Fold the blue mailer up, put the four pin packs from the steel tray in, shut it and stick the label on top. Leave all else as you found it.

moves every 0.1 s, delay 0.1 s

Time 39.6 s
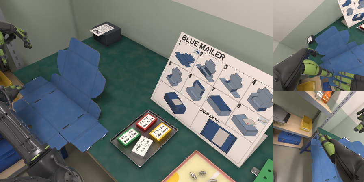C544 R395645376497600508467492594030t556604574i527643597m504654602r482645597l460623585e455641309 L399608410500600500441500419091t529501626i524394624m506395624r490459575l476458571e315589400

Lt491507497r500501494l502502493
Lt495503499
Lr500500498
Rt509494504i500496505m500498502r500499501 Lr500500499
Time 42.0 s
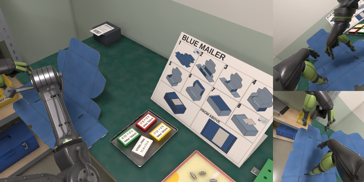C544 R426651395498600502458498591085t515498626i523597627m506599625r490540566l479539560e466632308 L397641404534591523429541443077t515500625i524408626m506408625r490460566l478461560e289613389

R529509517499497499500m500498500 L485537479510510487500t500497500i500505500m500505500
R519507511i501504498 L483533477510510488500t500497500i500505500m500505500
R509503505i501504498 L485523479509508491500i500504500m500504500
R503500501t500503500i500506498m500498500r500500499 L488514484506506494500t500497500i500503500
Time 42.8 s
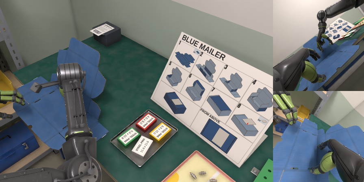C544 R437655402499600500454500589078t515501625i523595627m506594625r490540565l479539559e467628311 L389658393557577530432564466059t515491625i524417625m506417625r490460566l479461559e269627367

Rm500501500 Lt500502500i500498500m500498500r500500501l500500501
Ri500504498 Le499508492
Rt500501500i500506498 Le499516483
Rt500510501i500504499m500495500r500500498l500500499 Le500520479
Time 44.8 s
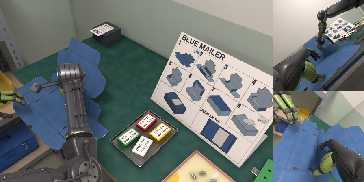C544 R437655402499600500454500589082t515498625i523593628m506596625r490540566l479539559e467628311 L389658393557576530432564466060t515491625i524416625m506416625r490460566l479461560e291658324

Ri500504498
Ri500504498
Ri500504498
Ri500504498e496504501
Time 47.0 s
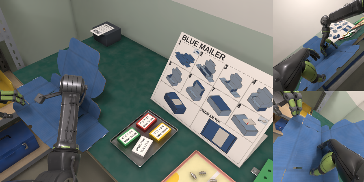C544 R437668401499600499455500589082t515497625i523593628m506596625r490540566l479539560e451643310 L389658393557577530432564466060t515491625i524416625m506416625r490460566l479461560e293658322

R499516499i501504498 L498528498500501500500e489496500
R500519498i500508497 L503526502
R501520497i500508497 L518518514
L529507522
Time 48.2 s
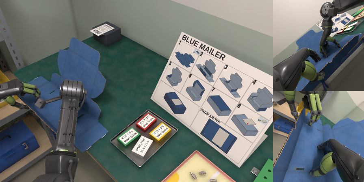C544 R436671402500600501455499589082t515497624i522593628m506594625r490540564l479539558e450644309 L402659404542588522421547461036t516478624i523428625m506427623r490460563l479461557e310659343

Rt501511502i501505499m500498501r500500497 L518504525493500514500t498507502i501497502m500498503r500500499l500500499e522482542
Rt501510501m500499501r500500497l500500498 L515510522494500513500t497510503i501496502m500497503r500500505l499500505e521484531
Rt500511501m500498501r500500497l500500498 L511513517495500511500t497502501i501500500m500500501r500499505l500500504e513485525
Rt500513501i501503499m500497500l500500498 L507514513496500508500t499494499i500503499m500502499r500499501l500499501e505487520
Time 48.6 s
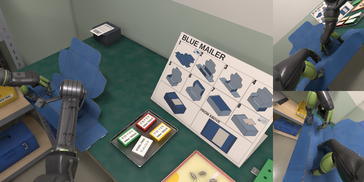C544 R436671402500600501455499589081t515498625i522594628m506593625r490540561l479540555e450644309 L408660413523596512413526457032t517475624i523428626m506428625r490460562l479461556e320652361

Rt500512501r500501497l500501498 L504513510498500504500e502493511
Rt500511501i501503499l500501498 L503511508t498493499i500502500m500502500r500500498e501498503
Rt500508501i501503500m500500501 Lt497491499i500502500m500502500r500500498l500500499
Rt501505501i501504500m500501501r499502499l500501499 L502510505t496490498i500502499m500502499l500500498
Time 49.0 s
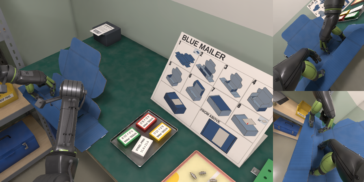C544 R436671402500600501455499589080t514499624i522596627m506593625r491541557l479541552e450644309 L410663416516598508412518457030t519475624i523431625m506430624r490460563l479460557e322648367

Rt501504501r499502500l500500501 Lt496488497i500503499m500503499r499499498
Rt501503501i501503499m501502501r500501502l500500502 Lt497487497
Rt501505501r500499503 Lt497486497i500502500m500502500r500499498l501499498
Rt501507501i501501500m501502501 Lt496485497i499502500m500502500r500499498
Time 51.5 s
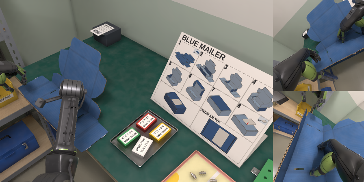C544 R436671402500600501455499589082t515496624i523596627m506590624r490541560l478540554e450644310 L383652418506600507436510424033t515475624i523428625m506427625r490460566l479461559e312649364

Lr500500501
hold
hold
L502501502
L503501502
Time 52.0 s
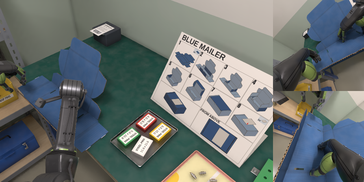C544 R436671402500600501455499589082t515496624i523596627m506590624r490541560l478540554e450644310 L383652418506600508436510423036t515479624i523428625m506428625r490459566l479461560e312649364

hold
hold
L500513504
L499525507500501500500
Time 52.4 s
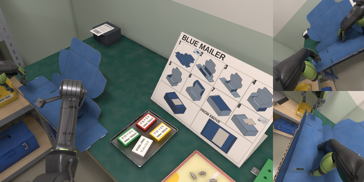C544 R436671402500600501455499589082t515496624i523596627m506590624r490541560l478540554e450644310 L383652418506600508436510423036t515479625i523428625m506428625r490459566l479461560e312649364

L499531509
L501530511499502500500
L511519519498505501500
L522505526497507503500
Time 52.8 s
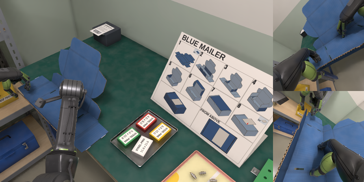C544 R436671402500600501455499589082t515496624i523596627m506590624r490541560l478540554e450644310 L383664422506600507435509425036t515479625i523428625m506428625r490459566l479461560e310651361

L531497523497505504500
L535497513496502505500
L535498501495500505500t500497499
L533500493494499506500e525484515
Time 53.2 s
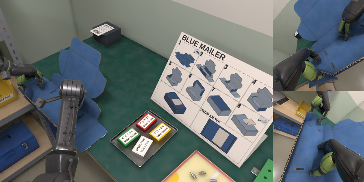C544 R436671402500600501455499589082t515496624i523596627m506590624r490541560l478540554e450644310 L394665430501600501429501429038t515481625i523428625m506428625r490459566l479461560e321645370

L527502484493500506500e514483517
L520503480494500506500t501498500e508484515
Rt500506501i501504499m500504502 L513505478494500506500e505490509
Rr500500501 L508505478495500505500t502499500e505496503
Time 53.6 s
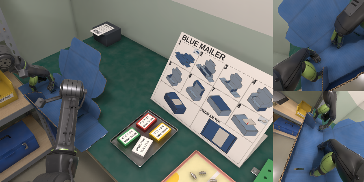C544 R436671402500600501455499589082t515496624i523596627m506590624r490541560l478540554e450644310 L405665424492599492430489430035t514478624i523428625m506428625r490459566l479461560e329638377

L504506480496500503500
Rm500504501 L501505484497500502500
L500503492t501501501
L500501498t501502501
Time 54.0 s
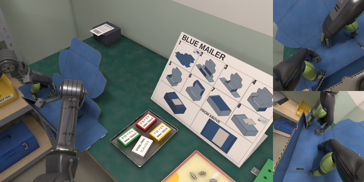C544 R436671402500600501455499589083t515496624i523597627m506590624r490541561l478540554e450644310 L407667415486598486431481430034t515476624i523428625m506428625r490459566l479461560e330638377

hold
L500500503t501502500
L500495513503499498500t500502500
L498490524506499495500t500502500
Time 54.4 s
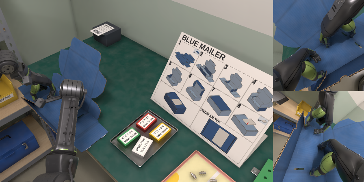C544 R436671402500600501455499589083t515496624i523598627m506590624r490541561l478540554e450644310 L406668414486598486431480431035t516478624i523428625m506428625r490459566l479461560e330638376

L492490530508500492500
L486492531509500491500t499507500i500493500m500494500
L483497531507500493500
L482501531505500495500m500495500
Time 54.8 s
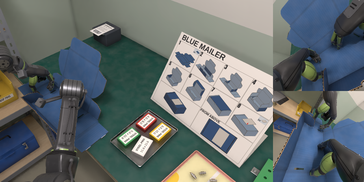C544 R436671402500600501455499589083t515496624i523598627m506590624r490541561l478540554e450644310 L403663428497600498430497429043t515482624i523424625m506424625r490459566l479461560e322638378

L482504531503500497500t500508500i500492500m500492500
L484505531503500497500t500505500i500495500m500495500
L489503533502497498500t500515500i500485500m500485500
L494504531501495499500t500505500i500496500m500495500
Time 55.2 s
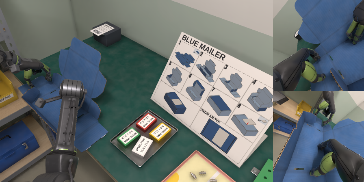C544 R436671402500600501455499589083t515496624i523598627m506590624r490541561l478540554e450644310 L395665441502600503430504428059t515490625i523416625m506416625r490459566l479461560e319636380

L504504521500496500500t500513500i500487500m500487500
L510503509t500513499i500488500m500487500
L509502502
L504501501501500500500
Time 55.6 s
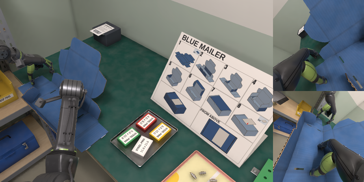C544 R436671402500600501455499589083t515496624i523598627m506590624r490541561l478540554e450644310 L396666448503600503434504425088t515504625i524401626m506402625r490459566l479461560e322634382

hold
hold
hold
hold
L507501491500503500500
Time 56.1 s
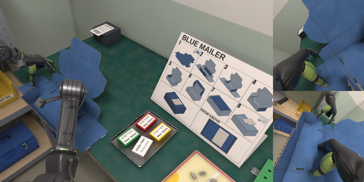C544 R436671402500600501455499589083t515496624i523598627m506590624r490541561l478540554e450644310 L397666449503600504434505425096t515510624i524397625m506397625r490459566l479461560e323634382

L511502482500506500500
L499500476500507500500
L483498473501507499500
L481496473501507499500
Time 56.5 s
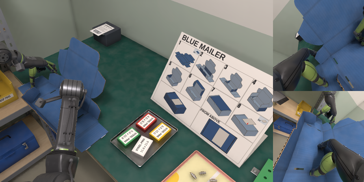C544 R436671402500600501455499589083t515496624i524598627m506590624r490541561l478540554e450644310 L398666443503600504429505430096t515510624i522395625m506397625r490459566l479461560e320636380

L489495474501508499500i502502500
L498495479501509499500
L505496482501511499500i501501500
L512498486500515499500
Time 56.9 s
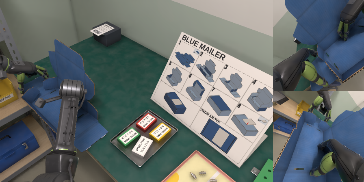C544 R436671402500600501455499589083t515496624i523598627m506590624r490541561l478540554e450644310 L393664432506600506422509439096t515510624i524398625m506397625r490459566l479461560e310640376

L516500489499518500500
L521502494499519501500
L525505499499519502500
L525507506499518503500i501499500
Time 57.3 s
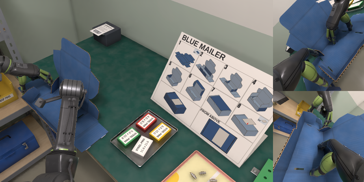C544 R436671402500600501455499589083t515496624i523598627m506590624r490541561l478540554e450644310 L399664427508600504409509460096t515510624i524398625m506397625r490459566l479461560e312638378

L522507509499517503500
L514504507499511502500i501498500
Li500499500
Li499500500
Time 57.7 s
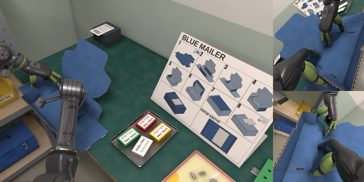C544 R436671402500600501455499589083t515496624i524598627m506590624r490541561l478540554e450644310 L408666429504600501402505482096t515510624i525397625m506397625r490459566l479461560e323632383

L498500500500499500500
L489495498501492498500
L480490496501485497500
L474490501501482497500
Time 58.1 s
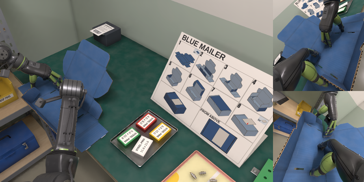C544 R436671402500600501455499589083t515496624i524598627m506590624r490541561l478540554e450644310 L406665429505600502403506477096t515510624i524397625m506397625r490459566l479461560e320633382

L473493507501482497500t500495501i500504500m500505500
L474495512503488493500
L475497515505494489500t500494500i500505500m500505500
L475500514506497488500t500496500i500505500m500505500
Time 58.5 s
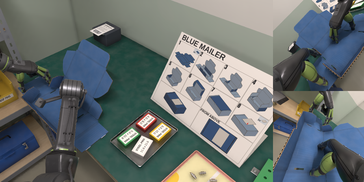C544 R436671402500600501455499589083t515496624i524598627m506590624r490541561l478540554e450644310 L394662431512599507411514456090t515506625i524401625m506400625r490459566l479461560e307637378

L474503511507497488500t500491500i500510500m500511500
L474508507507497488500t500495500i500502500m500503500
L474512503507498488500t500484501i500507501m500507500r500500498l500500498
L476516498507498487500t500493500i500504500m500505500r500501500l500499500
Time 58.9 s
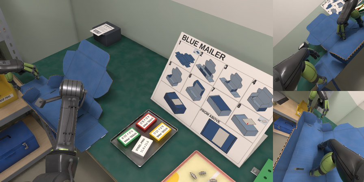C544 R436671402500600501455499589083t515496624i524598627m506590624r490541561l478540554e450644310 L383662436529594518418534454074t515498625i524409626m506409625r490459566l479461560e294641370

L479518495507498487500t500498499i500509499r500500501
L489521498506500489500t500501499i500502499m500505500l500500501
L500522506504503492500t500501500m500501500
L512514516502504496500t501487499i500506500m500507499r500500498l500500499
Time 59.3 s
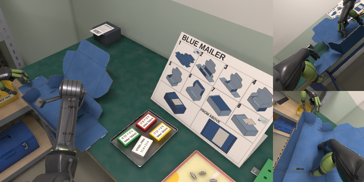C544 R436671402501600501455499589083t514496624i523598627m506591624r490541561l478540554e450644310 L375669435545585528427553457061t515491624i523416625m506415625r490460566l479461560e283643360

Rt501507501i500502499r500500499 L520504522501504499500t500498500i500503500m500502500r499500500l501500500
L516499515t500491499i500506500m500505499r500500499l501500499
L507499505t499504500i500499500m500499500r500500501l500500501
Rt500507501 Lt499503500
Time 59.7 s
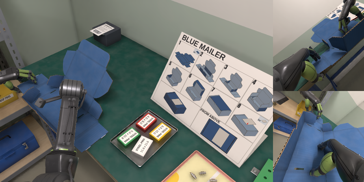C544 R436671402500600501455499589083t515496624i523597627m506590624r490541560l478540554e450644310 L381673441550582527427557462053t516487624i524419625m506419625r490460566l479461559e289643365

Lm500498501
Rt500506501r500500501 L502498501500501500500t499502500
L501488501499504502500
Rt500505501l501500501 L502476501498508504500
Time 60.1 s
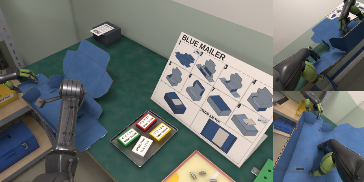C544 R436671402500600501455499589083t515496624i523597627m506590624r490541560l478540554e450644310 L381672441550582527427557462057t515490624i524418625m506418625r490460566l478461560e290643365

L505466497497511506500t500499501
L510463491497513508500
L517462486497515510500
L523464483497516510500t500497500
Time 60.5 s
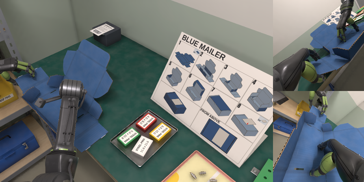C544 R436671402500600501455499589083t515495624i523597627m506590624r490541561l479540555e450644309 L382660439547587517418550472059t515492625i524418625m506418625r490460566l478461560e288636373

L524474484498513508500t500496500
L523484486499510507500t499495500
L521489487499509506500
Rt500506501 L523490488499509506500t500497499
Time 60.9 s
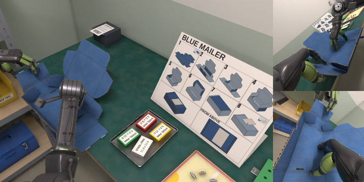C544 R436671402500600501455499589083t515495624i523597627m506590624r490541561l479540555e450644310 L391649432538592507408538488057t515490625i524418625m506418625r490460566l478461560e295629382

L530492484499511508500e527488516
L537493480499512508500e533487515
L536498477500510505500t501498500
L531505477500506502500
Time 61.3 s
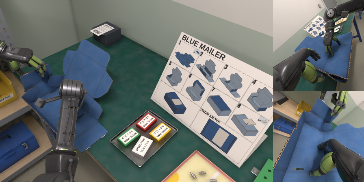C544 R436671402500600501455499589083t515496624i523597627m506590624r490541561l479540555e450644310 L402645425528596500404528502055t514488624i524418625m506418625r490460566l478461560e306624388

L523516479
L516520485500501500500t502498500
L503506497
L491488511
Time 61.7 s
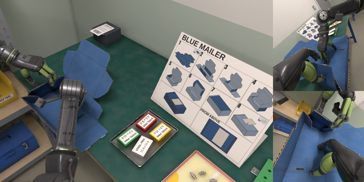C544 R436671402500600501455499589083t515496624i523597627m506590624r490541561l479540555e450644310 L412649416526596499404526508055t514488624i524418625m506418625r490460566l478461560e313627387

L480484522500498499500
L474490528t502499501
L470495530500498500500t501500501
L472493529500497500500
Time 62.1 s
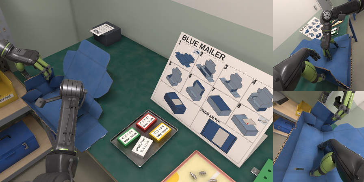C544 R436671402500600501455499589083t515496624i523597627m506590624r490541561l479540555e450644310 L405645424527596499404527507054t516487624i524418625m506418625r490460566l478461560e309624389

L481483521500492501500t500501500
L490474511500490503500t499501499
L494469500500497506500
L497473491500505508500
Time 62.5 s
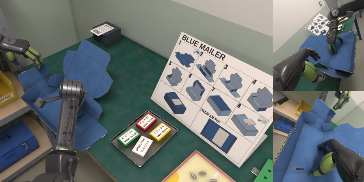C544 R436671402500600501455499589083t515495624i523597627m506590624r490541561l479540555e450644309 L396638433525597502403525497055t516488625i524418625m506418625r490460566l478461560e304620390

L511485485501510509500
L527498482501511510500
L534508483501511510500
L533513487501510510500
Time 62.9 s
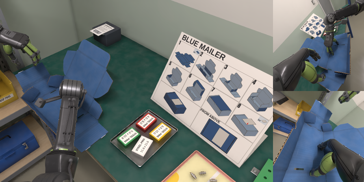C544 R436671402500600501455499589083t515495624i523597627m506590624r490541561l479540555e450644310 L401632426511599501401511511056t515489624i524418625m506418625r490460566l478461560e315612395

L526514491500508508500
L518511494500506505500
hold
L503502500
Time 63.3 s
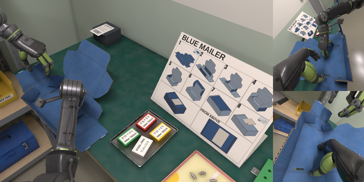C544 R436671402500600501455499589083t515495624i523597627m506590624r490541561l479540555e450644310 L409637422501600500402501521056t515489624i524418625m506418625r490460566l478461560e325611395

hold
L501500500
R502516495
R502499496499501500500
R502481497499503500500t500510501i500502499m500500501 L502503500
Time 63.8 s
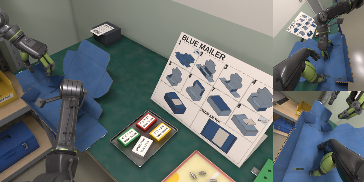C544 R436671402500600501455499589083t515496624i523597627m506590624r490541561l479540555e450644310 L410637422501600501402501522056t515489624i524418625m506418625r490460566l478461560e325611395

R501472496501509501500t501516501i500497501m500493501 L509518499
R499472492502515500500t501521500i500494501m500487499r500500498l500501499 L516535498
R498479487501519500500t501529497i500488501m500484498r500500497l500501498 L516545497
R499481486501519500500t499492499i501501498m500503501r500499505l500499505 L512547498
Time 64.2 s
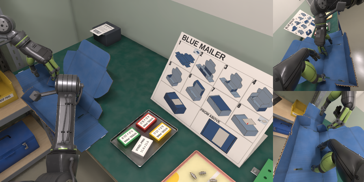C544 R437662401500600501467499594060t516514626i523593628m506585625r490541561l479540555e450644309 L414645423501600500402501522056t515489624i524418625m506418625r490460566l478461560e328614394

R499485486501519500500i501501497m500508501 L507548499
R499487485501519499500t499483500i501499497m500506501r500500503l500499502 L504547500e508513492
R498488483501519499500r500500502l500500501e500505492 L501535500
R498489482501519500500t500502500i500497500m500496500e503503491 L500522500501500500500
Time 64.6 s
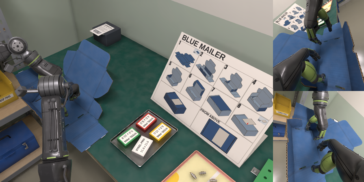C544 R437656395501600503495497600064t515508625i524588626m506587625r490540565l479539559e448647305 L418666423501600500402501522056t515489624i524418625m506418625r490460566l478461560e332621389

R498491481502519500500t500505500m500498500 L500516499
R498493480501519499500t501512499i499495500m500495499r500500498l500500499 L499516499
R498495481501519499500t500502500i500498500m500498500r499500500l501500500 L498517499t500498501
R499497482501519500500t501512499i500492500m500492499r500500498l500500498 Lt500497501m500497501
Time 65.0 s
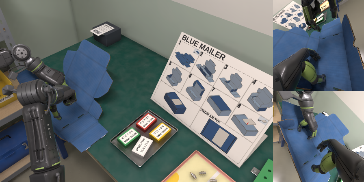C544 R436652386502600505524495597055t515514624i524584625m506583625r490540565l478539559e447650301 L419671423502600501402501522057t515491624i524419625m506420625r490460566l478461560e334622388

R499499482500518500500t499500500i500495500m500496500r500500501l500500501e500503495 Lt500496501i500498501
R499499481500518500500t500506500l500500501e504501496 Li500497501m500496501
R500499481501519500500t501516497i499491499m500492499r500500498l501500499e497503496 Lt499495501
R499501481501519500500t500502500i500498500m500499500r500500501l501500500e490505496 Lt499494501m500496501
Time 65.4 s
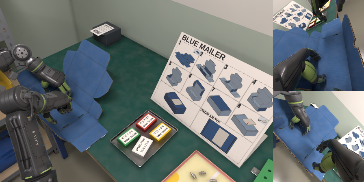C544 R435650378504600506550493586043t515519624i524578625m506577625r490540565l478539559e445651298 L419671423501600501402501522057t516492624i524420625m506420625r490460566l478461560e335622388

R498502482501519499500t501511498i500492499m500493499r500500499l500500499 Li500496501m501496501
R498503483500518500500t499493501i501499500m500500501r500500502l500500501 Lt499493500i500496500
R499501490500511500500l500500501 L497518499i500495500
Lt499497500i500497500m500499500
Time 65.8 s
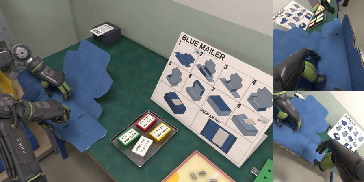C544 R435651369506600507573491567029t515527623i524571625m506572625r490540565l479539559e440654296 L419671423501600501402501522057t516490625i524419626m507417625r490460566l478461560e335621388

R501501501 Lt499494500i500502500m500503500r500500499l501500499
Lt500492500i499503500m500504500r500500497l501500497
R501503501 Lt500493500
R500513501 Lr500500497l500500497
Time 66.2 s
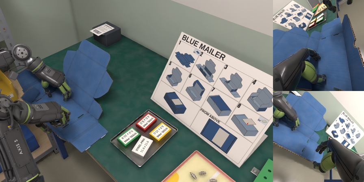C544 R435651368506600507574491566035t515522624i524572625m506573625r490540566l479539560e440654296 L419671423501600501402501522057t516492625i524420625m507419625r490460565l479461559e335622388

R499525501 Lt500493500i500501500m500502500r500500497
R500531501 Lm500501500r500500497l500500498
R503530503 Lt500494500i500499500r500499498l500499498
R515519513498496501500
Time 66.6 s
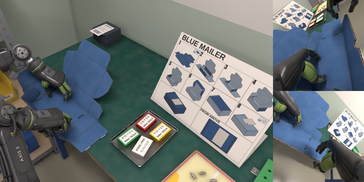C544 R435662368506600507574491567035t515522624i524572625m506573625r490540566l479539560e439657288 L419671423501600501402501522057t516492624i524421625m507419625r490460561l479461555e335622388

R525505524497493503500e518491510 Lt499495500
R523495532496495505500e515488525 Lm499500500r500500501l500500501
R512492535496498505500e506487535
R499494535495499506500t501501500e505484538 Lt500496500m500499500r500500502
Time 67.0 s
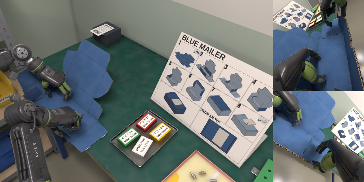C544 R442664376502600503570497572037t514520624i524572625m506573625r490540566l479539560e444654293 L419671423501600502402501522058t516493624i524421625m506420625r490459560l478460555e335622388

R490497532494500506500e508480537 Ll501501501
R483501527493500506500t502501501e507480533 Li500498500l501501501
R479503521494500506500e505482528 Lr500500501l501500501
R477506514494500506500e502486520 Ll500500501
